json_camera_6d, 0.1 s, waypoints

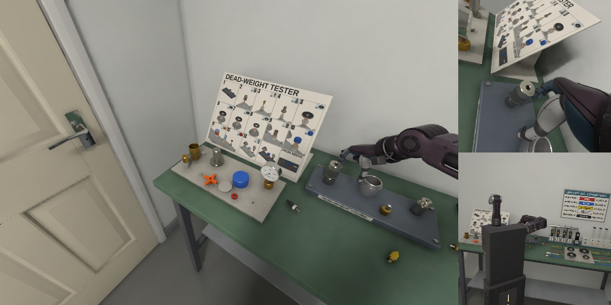R 369 54 582, 0 77 63, -24 -62 75, 63, tips 13 0 104, 19 73 106, 6 79 105, -8 34 55, -18 33 50. Base. Head -7 40. Camera 507, 0 -77 -64
{"arm": {"position": [0.369, 0.054, 0.582], "rotation": [-0.972, 0.148, -0.184, -0.236, -0.617, 0.751], "gripper": 0.063, "thumb": [0.013, 0.000, 0.104], "index": [0.019, 0.073, 0.106], "middle": [0.006, 0.079, 0.105], "ring": [-0.008, 0.034, 0.055], "little": [-0.018, 0.033, 0.050]}, "base": [0.000, 0.000, 0.000], "head": [-0.125, 0.690]}

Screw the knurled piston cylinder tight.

{"arm": {"position": [0.338, 0.043, 0.597], "rotation": [-0.974, 0.143, -0.178, -0.229, -0.616, 0.754], "gripper": 0.051, "thumb": [0.013, 0.007, 0.104], "index": [0.020, 0.073, 0.106], "middle": [0.006, 0.075, 0.105], "ring": [-0.008, 0.034, 0.055], "little": [-0.018, 0.033, 0.049]}, "base": [0.000, 0.000, 0.000], "head": [-0.125, 0.690]}
